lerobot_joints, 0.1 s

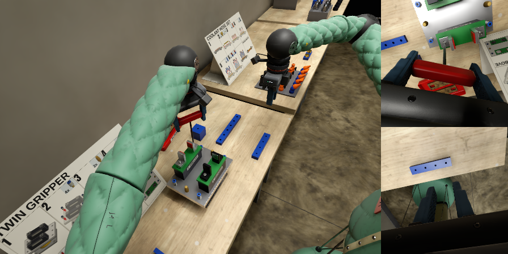R joints 112 65 -87 132 -67 100 -109, 524 -271 219, -1 1 -100, -1 -100 -1, 28. L joints 109 29 -87 103 -71 98 -134, 700 5 260, 0 0 -100, 50 87 0, 83. Torso joints 480. Base. Camera 376 408 738, 45 -56 -70, -83 -54 -11
{"right_j1.pos": 112.2, "right_j2.pos": 64.9, "right_j3.pos": -87.5, "right_j4.pos": 132.3, "right_j5.pos": -67.3, "right_j6.pos": 99.8, "right_j7.pos": -109.5, "right_grip.pos": 25, "left_j1.pos": 109.1, "left_j2.pos": 29.4, "left_j3.pos": -86.9, "left_j4.pos": 103.1, "left_j5.pos": -71.3, "left_j6.pos": 97.7, "left_j7.pos": -134.5, "left_grip.pos": 76, "t1.pos": 480.1, "forward.pos": 0.0, "left.pos": 0.0, "turn_left.pos": 0.0}

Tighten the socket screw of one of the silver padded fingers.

{"right_j1.pos": 112.2, "right_j2.pos": 64.9, "right_j3.pos": -87.4, "right_j4.pos": 132.3, "right_j5.pos": -67.3, "right_j6.pos": 99.8, "right_j7.pos": -109.5, "right_grip.pos": 25, "left_j1.pos": 109.3, "left_j2.pos": 29.2, "left_j3.pos": -86.7, "left_j4.pos": 102.6, "left_j5.pos": -71.0, "left_j6.pos": 98.2, "left_j7.pos": -137.0, "left_grip.pos": 55, "t1.pos": 480.1, "forward.pos": 0.0, "left.pos": 0.0, "turn_left.pos": 0.0}
